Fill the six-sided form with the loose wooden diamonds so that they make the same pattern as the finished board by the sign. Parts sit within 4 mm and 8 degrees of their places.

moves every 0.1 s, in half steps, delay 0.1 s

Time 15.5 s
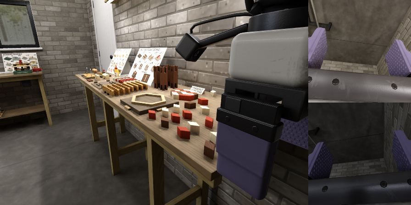C518 R634519316500600500584500554094e704491277 L529531286500600500584500554094e513487206

hold
B502500501
B507500503
B515500506
B524500509
B532500513
B539500516
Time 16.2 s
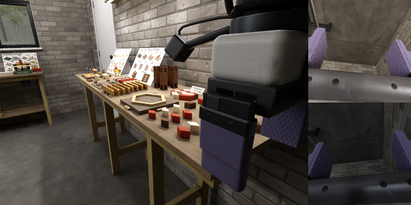C518 R628519322500600500583500555094e697491287 L524531290500600500583500555094e508487211

B545499519
B551498521
B557497523
B563496525
B567495527
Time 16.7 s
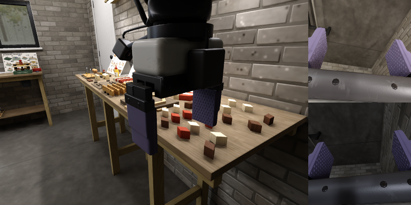C518 R605519344500600500579500561094e676491315 L504531305500600500579500561094e493487225

B570494529
B572492530
B575489530
B575488530
B575487531
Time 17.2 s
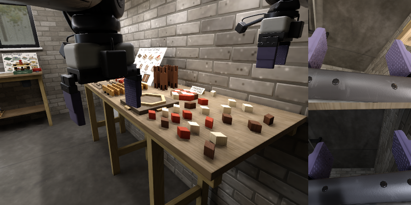C518 R572519374500600500572500569094e645491354 L475531325500600500572500569094e472487245

B573485531
B571483529
B569483528
B565483527
B560482526
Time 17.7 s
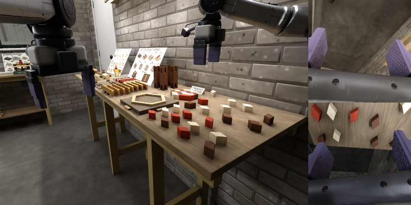C518 R539519404500600500565500576094e614491391 L447531345500600500564500576094e454487265

B555482524
B549484521
B542485518
B536487515
B529489513
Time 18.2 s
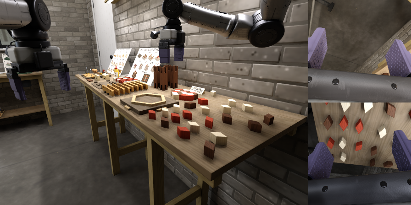C518 R514519425500600500558500581094e592491416 L428531359500600500558500581094e441487279

B522491510
B514494507
B507497503
hold
hold
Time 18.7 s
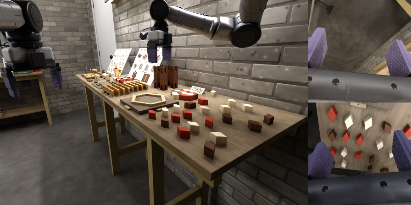C518 R506519432500600500556500583094e586491424 L421531363500600500556500583094e438487283

hold
hold
hold
hold
R498504496
R493514490499498503500e496516479
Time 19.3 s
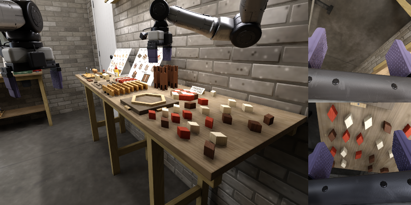C518 R507519431500600500556500583094e586491423 L422531363500600500556500583094e438487283

R488528481500496504500e494532461
R487542470501496506500e493542441
R486550462501496506500e491550424
R487558455501496506500e491552406
R492564448500496504500e491552393
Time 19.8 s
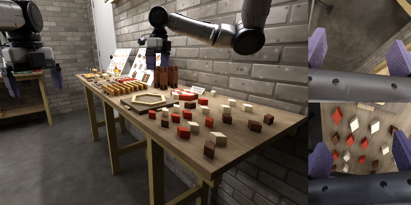C518 R503528425496600500554502584094e583502407 L422531363500600500556500583094e438487283

R498568443e493548383
R504566440e494542376
R512562440501498497500e495532377
R518556442502498495500e495520384
R519548448502498495500e495512397
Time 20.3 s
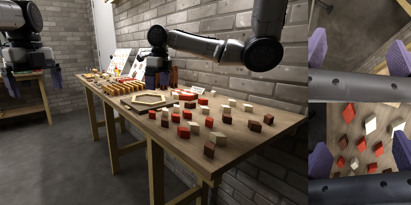C518 R504544410495600500552503586094e581511377 L422531363500600500556500583094e438487283

R518540455501498493500e495506415
R517530467e495502437
R512516479500500496500e498500461
R506506490
hold
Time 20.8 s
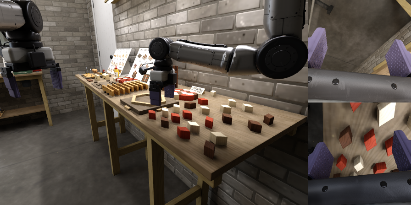C518 R508552401500600500551500586094e580512363 L422531363500600500556500583094e438487283

hold
R500508491500500500460
R500516482500500500460
R502534463500500500460
R503544452
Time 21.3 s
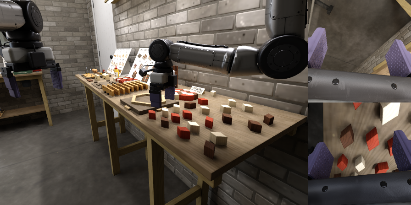C518 R508554399500600500551500586093e581512361 L422531363500600500556500583094e438487283

R504540453500500500460
R501526470500500500460
R501512488500500500465
hold
hold
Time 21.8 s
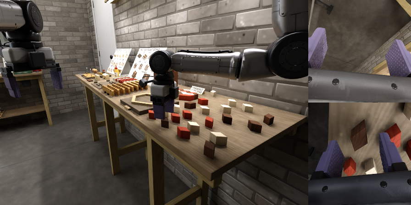C518 R508562391500600500551500586048e582511356 L422531363500600500556500583094e438487283

hold
hold
hold
R500508500
R500516500
R500522500
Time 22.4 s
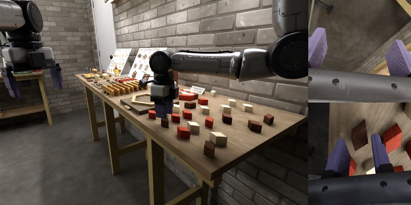C518 R508563391500600500551500586036e582511356 L422531363500600500556500583094e438487283

R501522502
R501518502
R500510500
hold
hold
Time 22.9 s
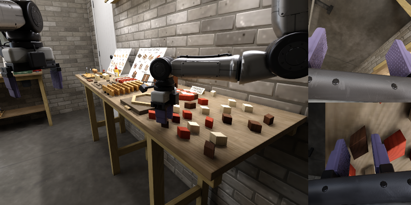C518 R508567391500600500551500586036e582511357 L422531363500600500556500583094e438487283

R500502500500500500464
hold
R500500500
hold
hold
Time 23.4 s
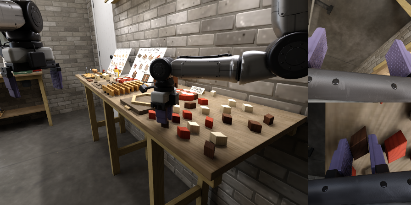C518 R508567391500600500551500586025e582511357 L422531363500600500556500583094e438487283

hold
R500498500
R500490500
R498476505500504500500
R489450523500514500500
R479430547500524500500
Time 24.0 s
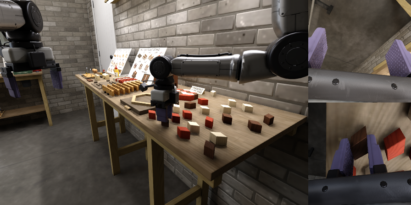C518 R508564391500600500553500585025e581512357 L422531363500600500556500583094e438487283

R466438575500532500500
R460462594500536500500
R454482606500538500500
R454492608500540500500
R454500608502538499500
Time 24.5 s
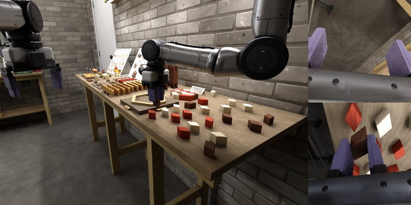C518 R499553413500600499575500566025e563513367 L422531363500600500556500583094e438487283

R455500607502538499500
R454500608503538501500
R454500608501538502500
R454502608500538500500
R454502608500538500500
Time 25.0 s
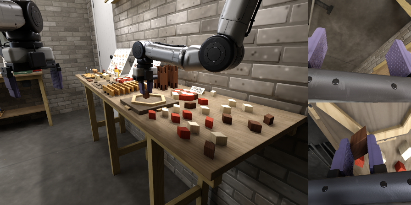C518 R488553441500600499593500537025e544508386 L422531363500600500556500583094e438487283

R456500600503538501500
R463500588503536501500
R474500560502528499500
R486500534500520500500
R496502513
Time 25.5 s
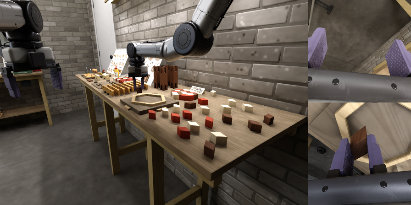C518 R479553462500600500600500508025e531498400 L422531363500600500556500583094e438487283

hold
hold
hold
R500506500
R498512501
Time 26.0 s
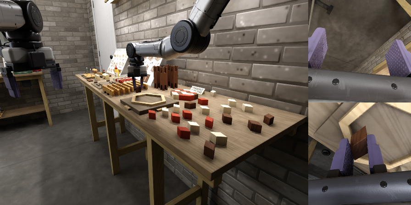C518 R479554463500600500600500505025e531498401 L422531363500600500556500583094e438487283

R497516504
R496518506
R496520506
R497520504
R499520503
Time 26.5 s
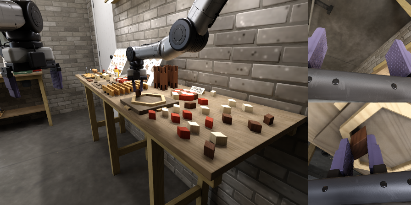C518 R478559464500600500600500505025e529496403 L422531363500600500556500583094e438487283

R499520503
R499516503
R498510501500502500515
R498504501500500500511
hold
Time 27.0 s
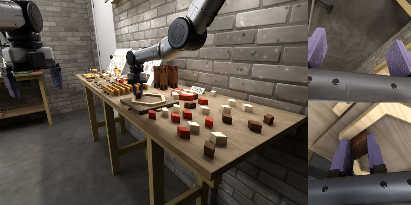C518 R478562465500600499600500505029e529495405 L422531363500600500556500583094e438487283

R500500500
hold
R502496499
R502490499
R503478492
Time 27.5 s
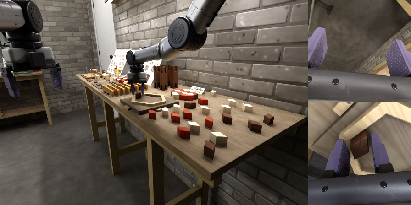C518 R478561465500600500600500505036e529496404 L422531363500600500556500583094e438487283

R506472481
R515474454
R526486427500498500500
R535496404500496500500
R538504394
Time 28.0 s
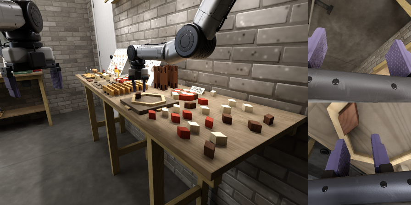C518 R482556451500600500600500507036e536504390 L422531363500600500556500583094e438487283

R539510391500498500500
R539514391499496498500
R539516391
R538518394500498500500
R535518400500498500500
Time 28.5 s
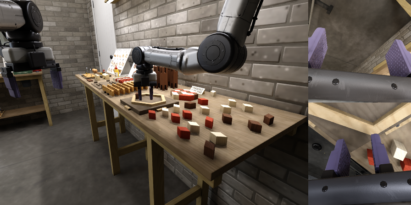C518 R492559424500600500600500509036e549511365 L422531363500600500556500583094e438487283

R531516411500496500500
R521510440
R513508467
R504502489
hold
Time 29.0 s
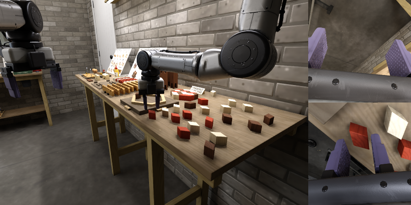C518 R496562410500600500599500511036e555511353 L422531363500600500556500583094e438487283

R500500500
hold
R500502500
R500508500
R502514499
R502518499
R502520499
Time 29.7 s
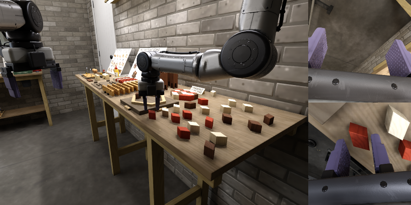C518 R497563410500600500599500511036e556511353 L422531363500600500556500583094e438487283

R500516500
R501510502
hold
hold
R499500498500500500464
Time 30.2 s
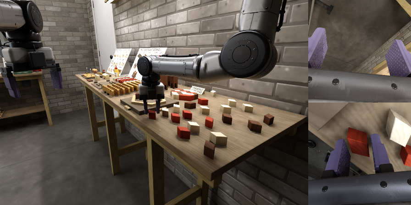C518 R497566410500600500599500511036e556511354 L422531363500600500556500583094e438487283

hold
hold
hold
hold
hold
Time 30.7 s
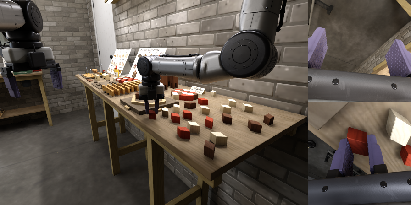C518 R497566409500600500599500511025e556511353 L422531363500600500556500583094e438487283

R500498500
R501490502
R500476504500496500500
R496450520500486500500
R493430539500476500500
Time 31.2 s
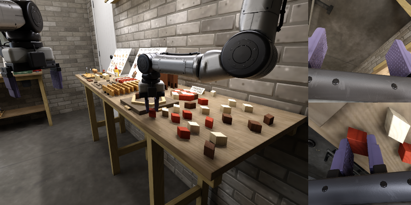C518 R497561411500600500599500515025e556511354 L422531363500600500556500583094e438487283

R489438564500468500500
R488462578499462498500
R486482588499462498500
R485492590500462500500
R487498589501462502500
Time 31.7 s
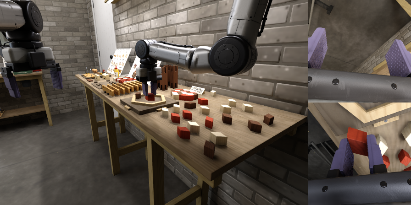C518 R494552430500600500589500545025e553511375 L422531363500600500556500583094e438487283

R486500588501462502500
R486500588500462500500
R485502590500462500500
R487502589500462500500
R486502588500462500500
